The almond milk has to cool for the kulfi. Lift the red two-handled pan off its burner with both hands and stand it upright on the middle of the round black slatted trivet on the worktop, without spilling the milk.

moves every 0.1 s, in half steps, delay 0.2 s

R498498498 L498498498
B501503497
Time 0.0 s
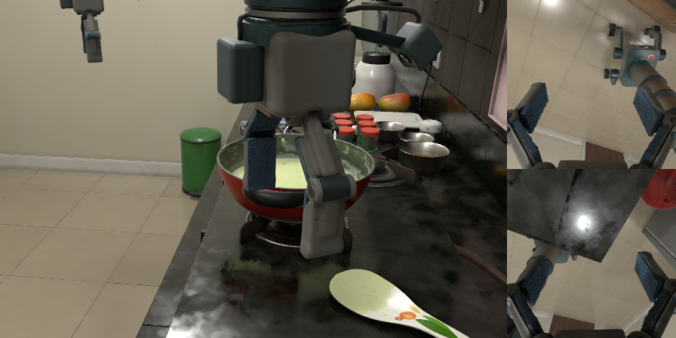C521 R507542337500600500536500407096e458479273 L425541498501600500535500407096e347495515

B503512487
B507525475
B510536464
L493504520 B514546454
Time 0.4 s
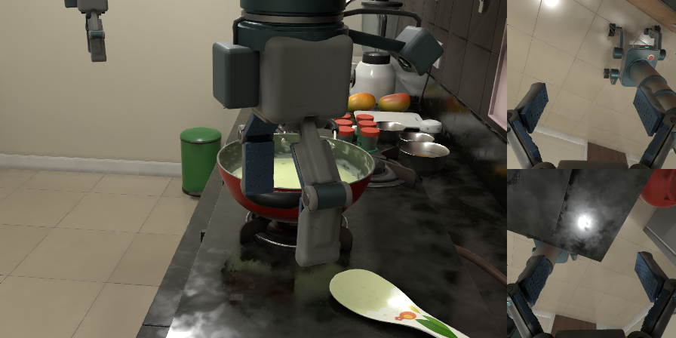C521 R506542334500600501532501405096e454479276 L430540499500600501532501405096e352495521

B516554446
B518559440
B519559438
B520559437
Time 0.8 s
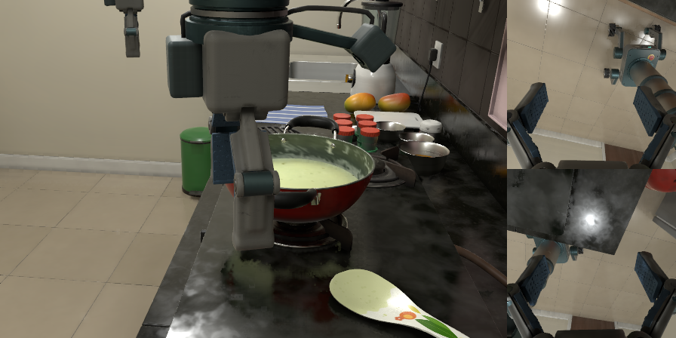C521 R496542342500600500517500401096e436478291 L447541517500600500517500401096e373497549

B518556440
B517552445
B514545453
B511535464
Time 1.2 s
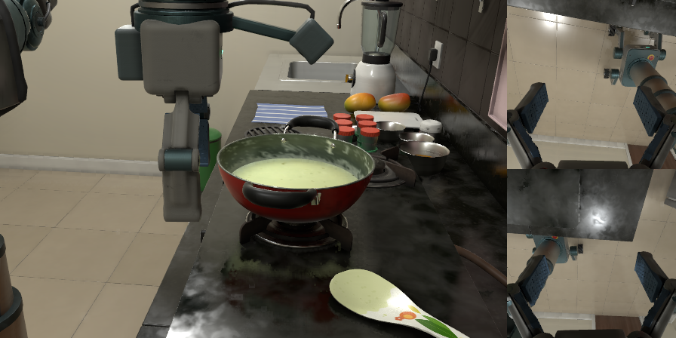C521 R487542349500600500499500400096e418479308 L470541530500600500499500400096e404494573

B507525474
B504514486
hold
hold
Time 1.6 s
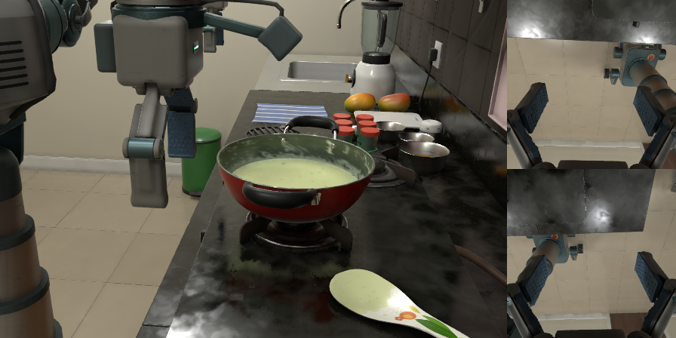C521 R484541353500600500491500400096e410480316 L481542534500600499490499400096e419493582

hold
hold
hold
R499494510
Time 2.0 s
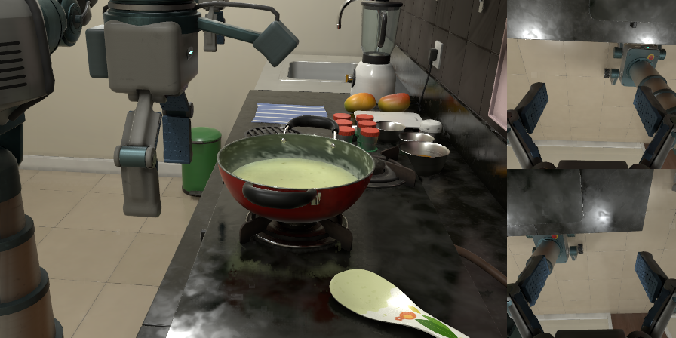C521 R483542350500600501491501400096e411480316 L481541532500600500490500400096e419494582

hold
hold
hold
R498498498
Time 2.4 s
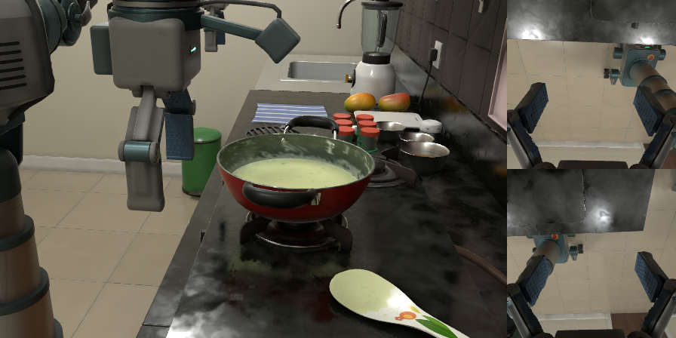C521 R483542352500600500491500400096e411479317 L481541533500600500490500400096e418495583

R498498500 L500498494
R500498506504500500493 L507498490498500500493
R507502520508502498500 L519500479492502502500
R512504533512504497484 L534502464486504501485
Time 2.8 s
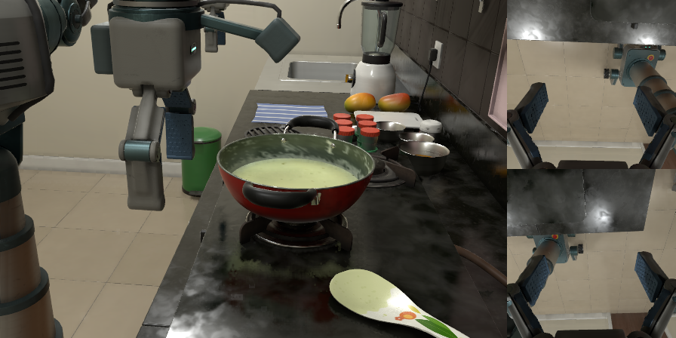C521 R484542353500600501491501400096e412479317 L482541532500600499490499400095e419493582

R517506543516506497500 L549504451482504503500
R521506551520506497489 L560504444480506503489
R521508555522506495500 L564506438478506503500
R521508557524506495489 L562506436478506501489
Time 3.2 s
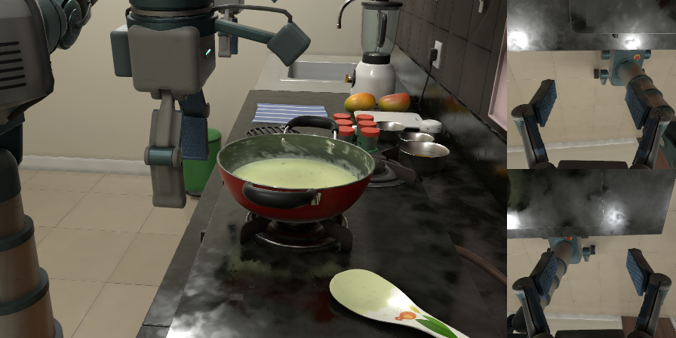C521 R488543362502599512487512402072e416479318 L492542522497599487487487402072e428485576

R521510557524506495500 L562506438476506501500
R521510557524506495489 L562508438476506501489
R521510557524506495500 L564510438476504503500
R521510557522506495494 L562512438478504503494
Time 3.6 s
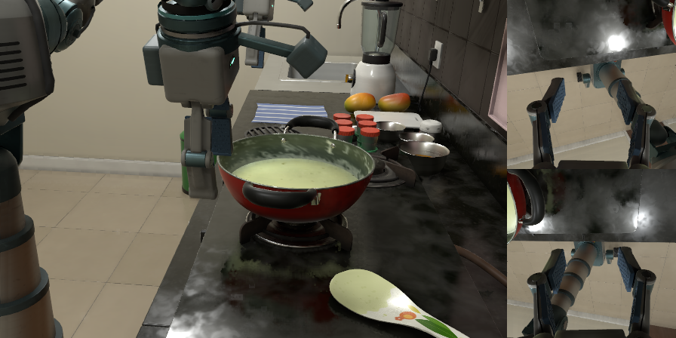C521 R493546374505596528483529406054e421480319 L506545509493596472483471406054e443482567

R521512553522506495500 L560514442478506501500
R519510551522506495500 L553516445478506501500
R513508543518506495500 L545514455482504501500
R510506533512504497500 L532510466486502499500
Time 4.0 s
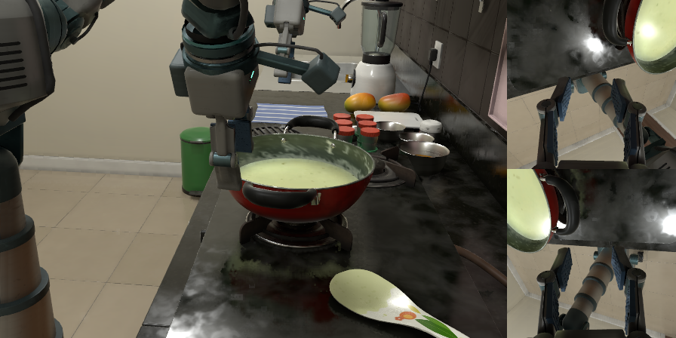C521 R498549386509590543480544412048e426483320 L519548496488590458480456413048e457485559

R505502518508502496500 L517502481
R500498508 L507498490496500500500
hold
R496498500502500500500
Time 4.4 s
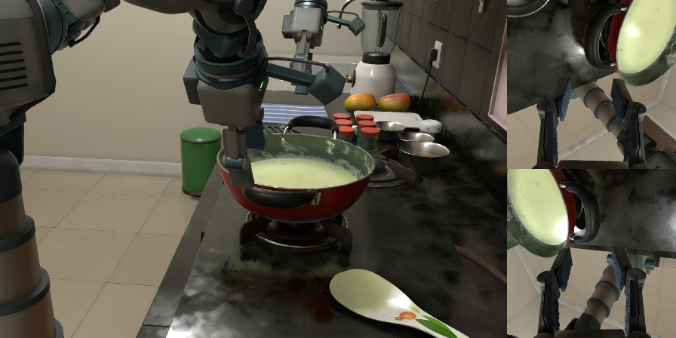C521 R500550391512587548479549416048e428484321 L524550491487587452479450416048e462488555

hold
hold
hold
hold
R496496502 L496496502
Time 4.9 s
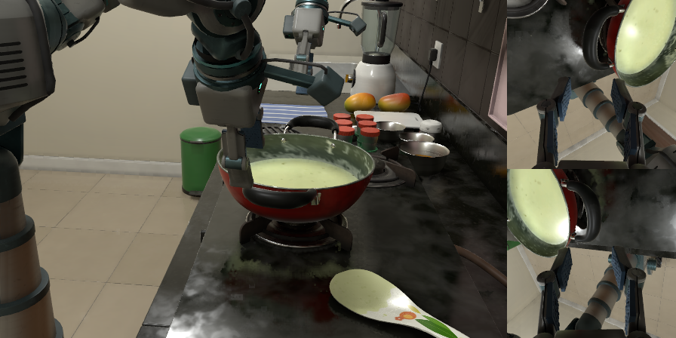C521 R500550391512587549479550416048e428485320 L524550490487587452479450416048e462488555

R496494502 L496494502
R496494502
L496496500
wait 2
R500502500 L500500498
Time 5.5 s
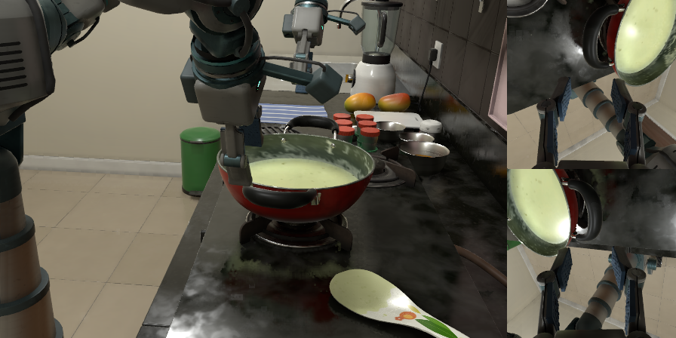C521 R499550391512587549479550416048e428484320 L524550491487587452479450416048e461488556

R506508500 L506504496
R516520503 L515514489
R524532507 L521526479
R525542514500502500500 L520538473e533530480
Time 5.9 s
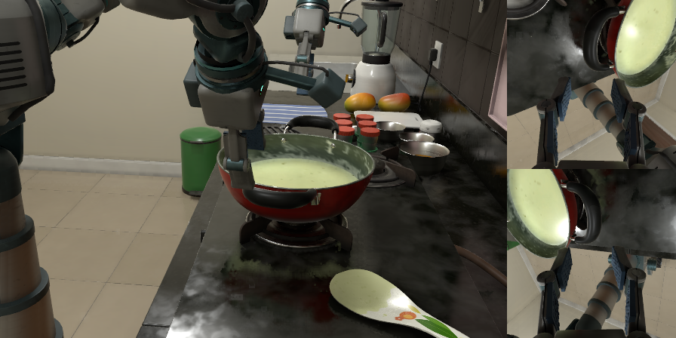C521 R501552392512587549479550416048e430485321 L526551490487587452479450416048e463489554

R521546517 L514542471500502498500e531536484
R513544521 L503542476
R507540520 L497538478
R503528516 L493528482
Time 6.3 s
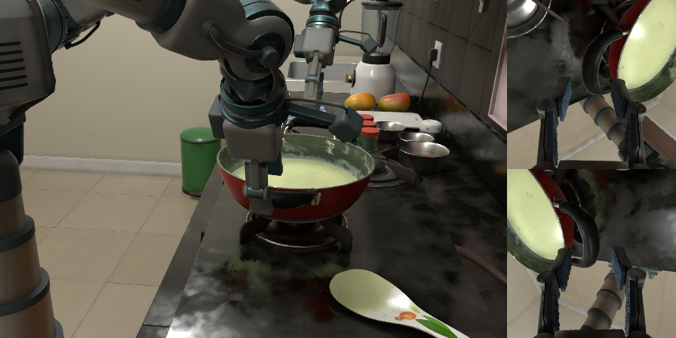C521 R507564396512587549478550416048e438488325 L530562483487587452478450416048e469494550

R501520512 L493518488
R500510508 L496508494
R498504504 L496502498
hold
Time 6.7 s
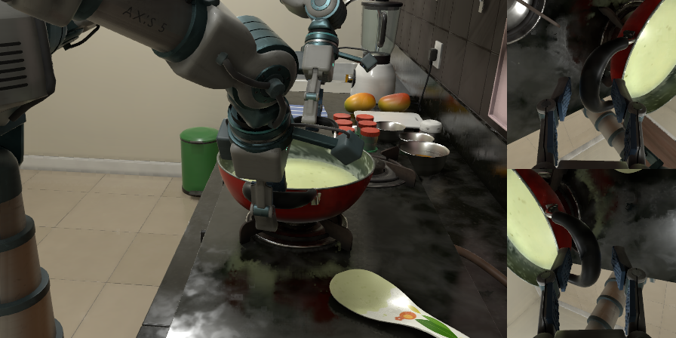C521 R508568398512587549479550416048e442489327 L529566481487587452478450416048e471496549

L498498500
R496498500500500500460 L498498500500500500460
R498498500500500500460 L498496500500500500460
R498498500500500500460 L498496500500500500460
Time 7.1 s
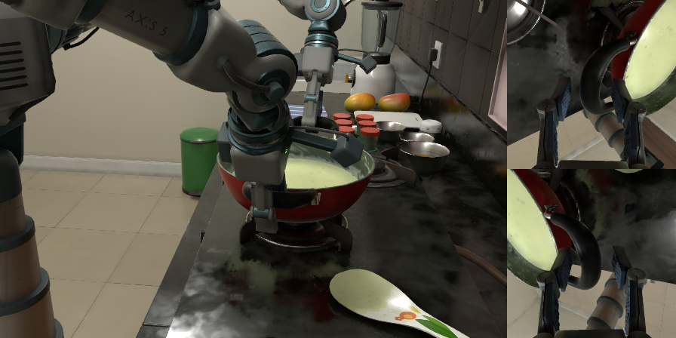C521 R508568398512587549479550416046e442489327 L529566481487587452478450416046e471496549

R498496500500500498468 L498496500500500500466
hold
L496496500
hold
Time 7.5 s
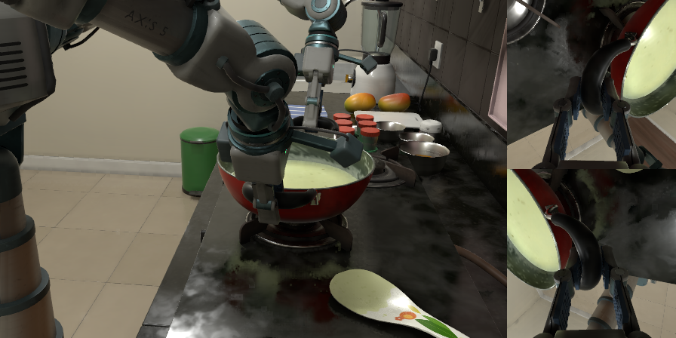C521 R508568398512586549478550416021e442489327 L529566481487587452479450416022e471496549

hold
R496496500 L496494500
R496492500 L496492500
R498484500 L496484500
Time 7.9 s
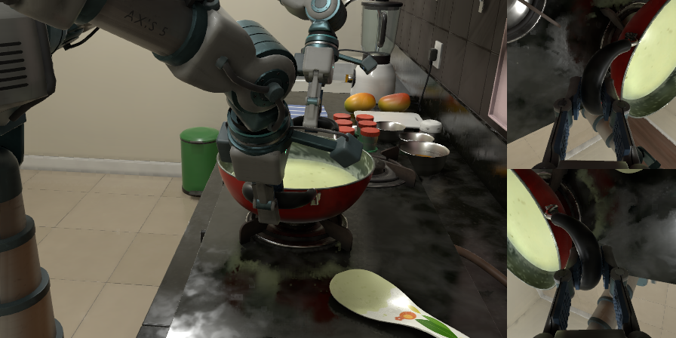C521 R508568398513586549478550416021e442489327 L529566481487587452480450416022e471496549

R498474500 L496474500
R496462500 L496462500
R496458498 L492456500498504498500
R498460500 L494454500
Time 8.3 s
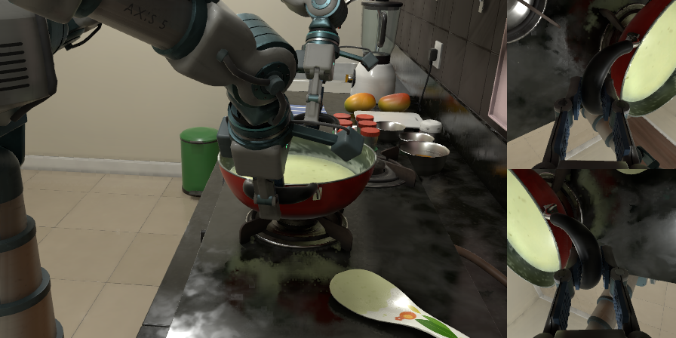C521 R508565398513586549480550416021e440488326 L530563481488587452480451415021e470494549

R498466500 L496462500
R498476500 L496474500
R498484500498502502500
L494490500
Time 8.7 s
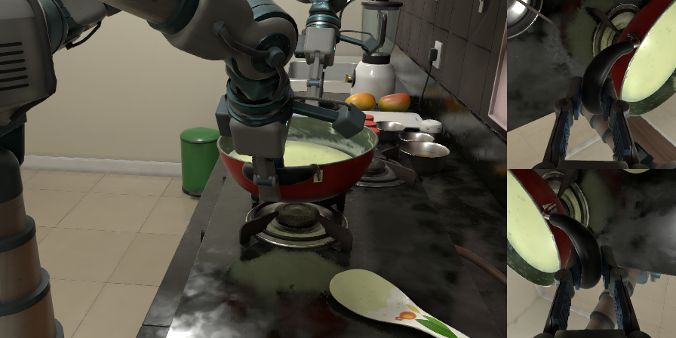C521 R508560398513586549480551416021e439486326 L529557481488587452480450415021e469492549

R498490500
hold
hold
B500502500
